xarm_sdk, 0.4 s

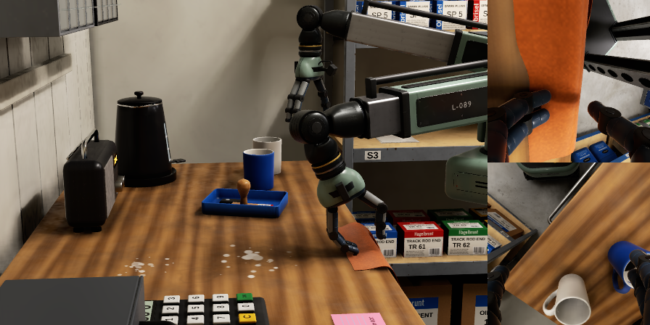R 618 125 1063, 0 0 -100, 0 100 0, 126, tips 0 -75 146, 12 74 147, -12 74 147. L 199 502 909, -32 -31 -90, -63 -63 44, 40, tips 0 30 146, 12 -27 147, -12 -29 147. Camera -524 1639 1365, 66 -72 -22, -74 -67 -1
right.set_servo_cartesian([617.8, 125.3, 1063.2, -179.9, 0.0, 180.0])
right.set_gripper_position(850)
right.move_thumb(0.0, -74.9, 145.6)
right.move_index(11.5, 73.6, 146.8)
right.move_middle(-11.5, 73.6, 146.8)
left.set_servo_cartesian([199.2, 502.2, 908.6, 153.6, 0.3, -45.1])
left.set_gripper_position(272)
left.move_thumb(0.0, 29.5, 145.5)
left.move_index(11.5, -27.2, 147.1)
left.move_middle(-11.5, -28.6, 146.5)

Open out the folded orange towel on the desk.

right.set_servo_cartesian([617.8, 125.4, 1063.1, -179.9, 0.0, 180.0])
left.set_servo_cartesian([179.0, 473.4, 906.9, 151.8, 0.1, -53.1])
left.set_gripper_position(294)
left.move_thumb(0.0, 29.5, 145.6)
left.move_index(11.5, -31.0, 148.4)
left.move_middle(-11.5, -30.6, 147.5)
